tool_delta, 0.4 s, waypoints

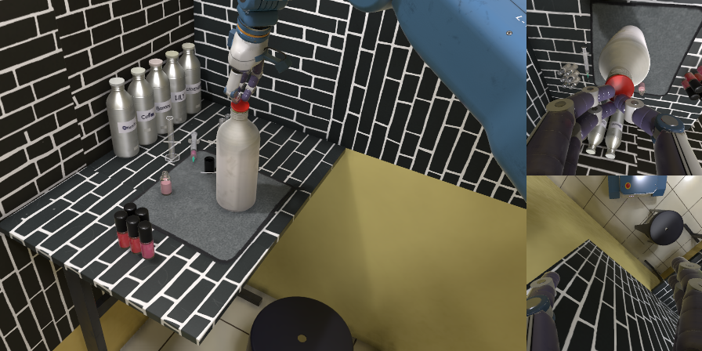R 595 259 782, 0 100 0, -96 0 -28, 126, tips 0 -75 146, 12 74 147, -12 74 147. L -21 422 818, -14 96 26, -48 17 -86, 0, tips 0 9 145, 12 -7 146, -12 -4 147. Camera 703, 4 61 80, 100 -7 0

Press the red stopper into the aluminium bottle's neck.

R499500501 L499500495500500500500t500501500i500503500m500500500
